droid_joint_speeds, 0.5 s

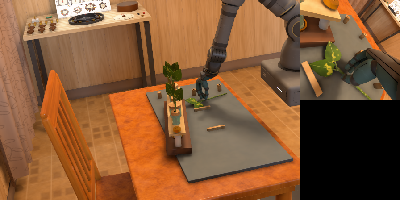R joints 17 38 1 125 78 -19 -31, 408 -141 40, -2 18 -98, 42 -89 -18, 13, tips 13 27 104, 18 52 105, 4 52 105. Torso joints 573. Base. Camera 752 1483 845, -6 -90 -43, -99 12 -11

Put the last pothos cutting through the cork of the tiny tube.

[0.01, 0.07, 0.02, -0.02, -0.11, -0.02, 0.11, 0.83, 0.000, 0.000, 0.000, 0.000, 0.000, 0.000, 0.000, 0.000, 0.000, 0.000, 0.000, 0.000, 0.000]
